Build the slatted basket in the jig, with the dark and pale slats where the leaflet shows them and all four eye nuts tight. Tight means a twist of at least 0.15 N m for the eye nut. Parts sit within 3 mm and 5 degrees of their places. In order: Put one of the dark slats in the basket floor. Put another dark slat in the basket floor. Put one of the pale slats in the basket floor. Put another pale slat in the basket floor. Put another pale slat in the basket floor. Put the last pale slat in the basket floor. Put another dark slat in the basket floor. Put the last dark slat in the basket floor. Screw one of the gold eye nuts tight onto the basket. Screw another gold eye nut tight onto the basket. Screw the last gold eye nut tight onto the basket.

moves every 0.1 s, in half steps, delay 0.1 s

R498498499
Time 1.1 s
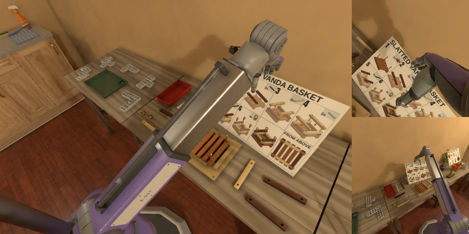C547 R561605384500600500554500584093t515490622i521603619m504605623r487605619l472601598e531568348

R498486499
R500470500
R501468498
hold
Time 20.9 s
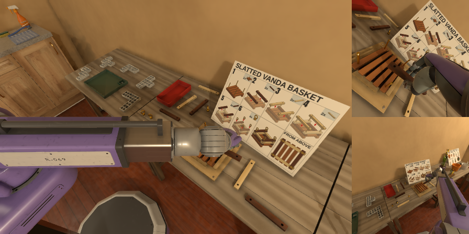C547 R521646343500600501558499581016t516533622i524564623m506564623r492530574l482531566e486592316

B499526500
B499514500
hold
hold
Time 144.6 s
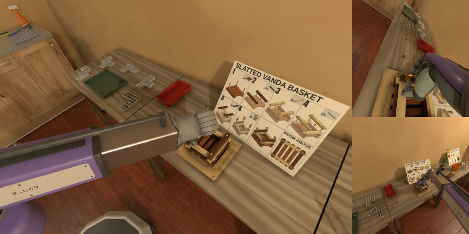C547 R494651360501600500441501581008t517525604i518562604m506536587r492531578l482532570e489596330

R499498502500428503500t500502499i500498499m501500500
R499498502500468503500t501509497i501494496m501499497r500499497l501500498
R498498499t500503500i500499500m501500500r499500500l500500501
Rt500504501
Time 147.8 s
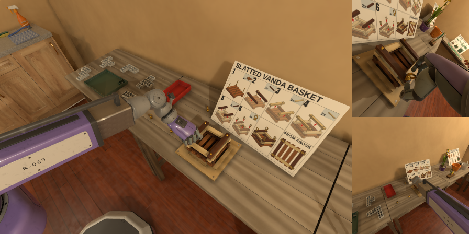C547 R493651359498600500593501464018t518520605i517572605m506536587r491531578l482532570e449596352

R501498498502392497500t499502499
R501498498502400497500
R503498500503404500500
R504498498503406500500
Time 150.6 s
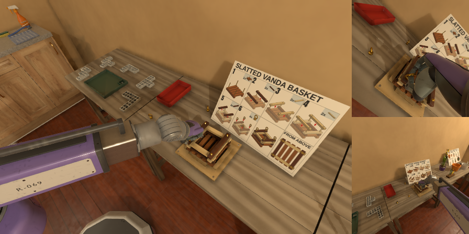C547 R493651358499600499574501567000t516540602i520556602m506536586r491532578l482532570e455595326

R497502500500592497500t502496503i499505503
R497502500500592497500t503496503i499505503
R497502500498598499500t503496504
R500502500498606499500i499505503
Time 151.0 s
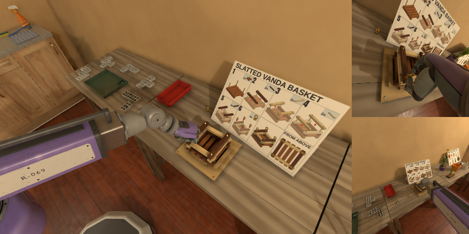C547 R493651358499600501599501515000t518536605i519557603m506536587r491532578l482532570e447595334

R500500500498616499500t501500501
R498500499498620499500t500501499i499504503
R497498500497620500500t499503498i499500500
R497498500496610502500t499508495i501494496m500499498r500499498l501500499
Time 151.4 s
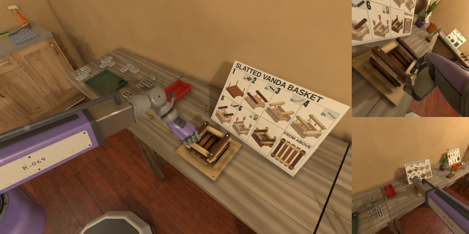C547 R492651358500600502569501428000t518535606i518562606m506536587r491532578l482532570e452596358

R499500502496580502500t500506497i501494497r500499497l501500498
R500500500497510500500t501501500i500499500m500500499r500500499l500500499
R502498497497442500500t502497501i500504502m500501501r500501501l500500501
R501498496500402500500i499505502m500501502
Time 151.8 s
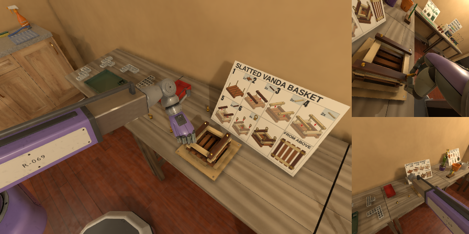C547 R492651359500600500553500415000t518537605i519558604m506536585r491531577l482532569e458596365

R500498497500386500500t500495500i499504501r500500501
R500498497500380500500t499495500i499504501l500500501
R501498498501382498500t499494499i499505500
R504498498504390498500t499493500i499508500
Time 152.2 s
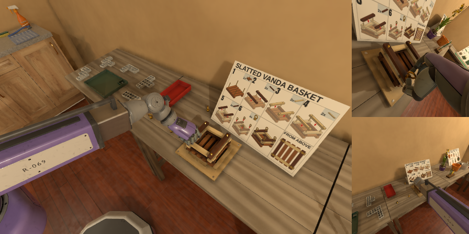C547 R493652358498600499598501481004t518531606i518564606m506536587r491532578l482532570e447596348

R504498498504400498500t499492500i499508499
R504498498501404498500
R503498500501404498500t500497499i500502500
R504498501503400500500t500504498i500497500
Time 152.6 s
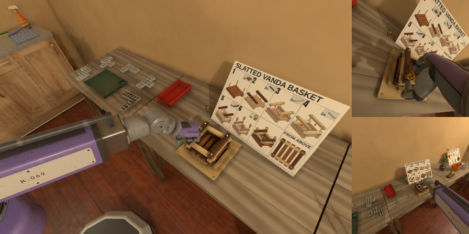C547 R493651358499600498585501552016t517523605i517573605m506536587r491532579l482532570e449595331

R503498502504394501500t500506499i500495500
R502498504504384501500i500495500
R500498503502380501500i500495500
R500498503502378501500t500497500i501495500
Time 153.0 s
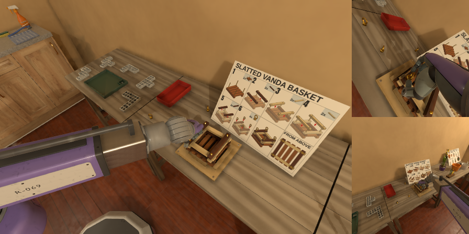C547 R494652359501600499523501597009t517528604i517568605m506536587r491532579l482532570e465596322

R499498504503378502500i501495499
R500498503502380504500i501495499
R499498502500392503500i501495499
R499498502500410503500i500498499
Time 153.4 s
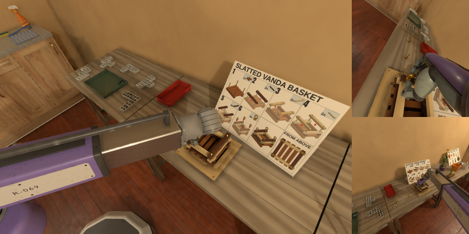C547 R494651360501600500434500575008t517525604i519561604m506536586r491532579l482532570e491597332

R499498502500448503500t500506498i500496497m500499499r500499498l501500499
R500498500499482502500t501513496i502490494m500498496r500499496l501500497
Rt502519492i503485490r500499496l502499496
Rt500499501i499501502m500501502r500500501l500501502
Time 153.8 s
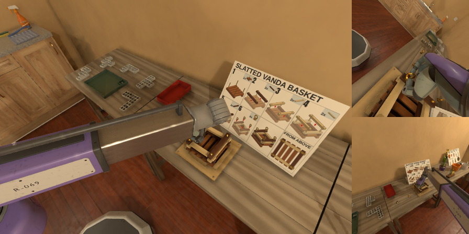C547 R494651360500600500418500558000t518537600i521551599m506535583r491531576l482532567e496597337

Rt499496504
Rt499498504
R501498498500522500500
R501498498500556500500t500504500l500500501
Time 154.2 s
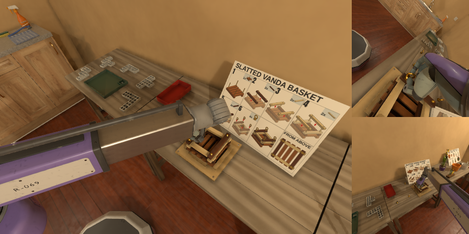C547 R494651360500600500422500563000t517536604i519557603m507536587r491531578l482533570e495597336

R500498497500582500500t500505500i500501500
R500498497500598500500t500505500
R500498497501606498500t500502500i500499500
R500498497501608498500t501505496i501494497m500499498r500500498l501500499
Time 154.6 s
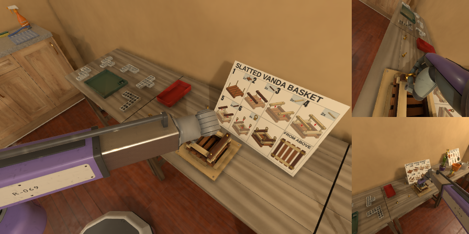C547 R494651360499600499479501598000t516538605i519558604m507536587r491531579l482532571e481596325

R498498496501608498500t502511492i502488493m500498496r500499496l501499496
R498498496501608498500t504517487i504484488m500498496l502499496
R496498495500600497500m500498496r500499496l502499496
R497496498500588497500t503514492i502488491m500498496r500499496l502500496
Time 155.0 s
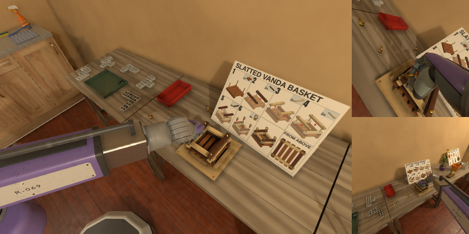C547 R494652359498600500545501589000t517544600i521551601m507534583r492530575l483531567e466596322

R498496499501560496500t504513492m500498496r500499496l501499496
Rt504514492i503487490m500499496r500499496l501499496
Rt504512493i503489491m500499496r500499496l500499496
Rt503508496i502492494m500499496r500499496l501500496
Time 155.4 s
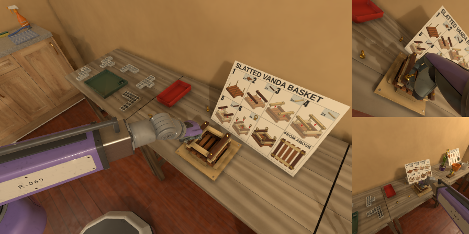C547 R494651359500600500573500568000t516544601i520551602m507532578r492529571l484530561e454596326

R500498500500502500500t503510495i502490493m500499496r500499496
R498498499500524500500t504512493i503488491m500499496r500499496l500501498
R498498496500554500500t504513492i503488490m500500497r500500496
R497500498499578502500t504509495i502491493m500500497r500500496l500501499
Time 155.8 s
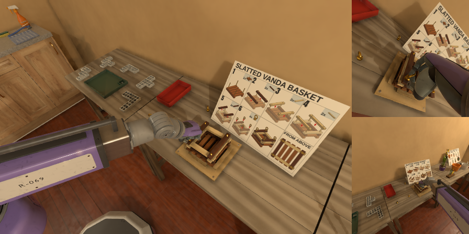C547 R493651358500600500584500554000t515544602i520552602m507531573r492528566l483531557e451596328

R498500499499590502500t504507496i502493494l500500499
R497500500500596500500t504509495i502491493m500501498
R497500500498602499500t505511493i503489491m500501498r500501498l500500501
R497500500498604499500t505513492i503488490
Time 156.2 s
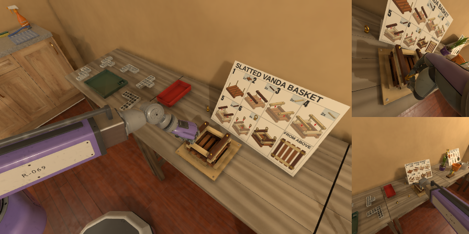C547 R493651358499600501599501488000t514544601i520552602m507532570r492528564l483531556e446596343

R499500502497604500500t506514490i504486488
R500500500497600500500t506515490
R500500500497590500500
R500498500499566502500
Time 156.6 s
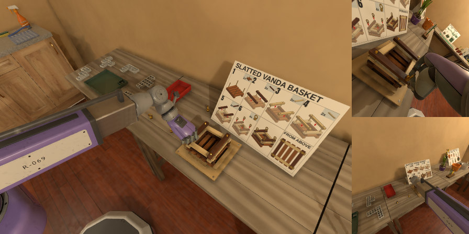C547 R493651359501600501573500431000t514545601i520551602m507532570r492529564l483531556e450596356

R500498500498532503500
R500500500498510503500
hold
hold
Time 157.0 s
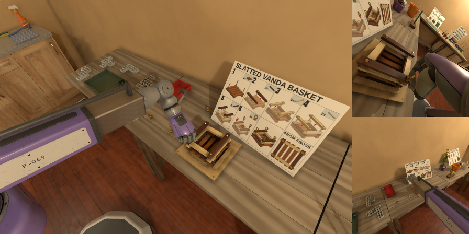C547 R493651359501600500556499417000t513545601i520551602m507532570r492529564l483531556e456597363

R500500497500460503500t507512492i503488489m500500502r499500500l500500502
R498498496502418501500t506502498i501498496m500500503r500500503l500501504
R499498494500400500500t504491502i498510502m500502509r499501509l500501511
R502498494500404500500t503492503i499504501m499503514r500501507l500500509
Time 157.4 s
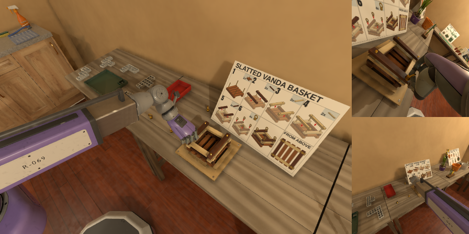C547 R493652359500600500583500444000t514545601i520551601m507532572r492529567l483532559e451596357

R502496497501440498500t503494504i499506503m499503512l500500506
Rt502493503i499505502m500501506r500501503
R500500500503496500500t501492501i498508502m500501503r500501503l500501502
Rt500487500i498510501m500501502l500501502
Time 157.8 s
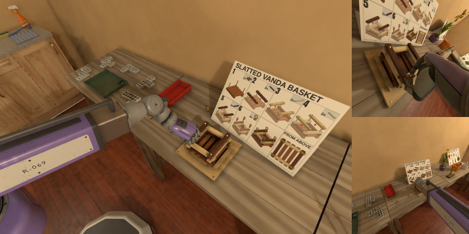C547 R493651358500600500597500477000t517536604i519560604m506535585r492530575l482531566e446596346

R498500499500500500500t500491500i499508501r500501503l500501502
Rt500496500l500501502
Rl500500503
R500496500
R498488499
